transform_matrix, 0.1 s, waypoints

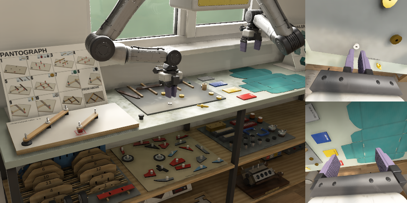R 165 -447 189, 0 0 -100, 0 -100 0, 94. L 51 143 58, -6 0 -100, 0 -100 0, 15. Base. Camera -1130 929 600, 80 -47 -38, -50 -87 2
right matrix: 1.000 0.002 -0.003 0.165 0.002 -1.000 0.002 -0.447 -0.003 -0.002 -1.000 0.189; gripper: 0.094
left matrix: 0.998 0.004 -0.064 0.051 0.004 -1.000 0.000 0.143 -0.064 0.000 -0.998 0.058; gripper: 0.015
base: 0.000 0.000 0.000

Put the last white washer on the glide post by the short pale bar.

right matrix: 1.000 0.000 0.001 0.165 0.000 -1.000 0.001 -0.447 0.001 -0.001 -1.000 0.189
left matrix: 1.000 0.000 -0.024 0.052 0.000 -1.000 0.002 0.142 -0.024 -0.002 -1.000 0.060; gripper: 0.031
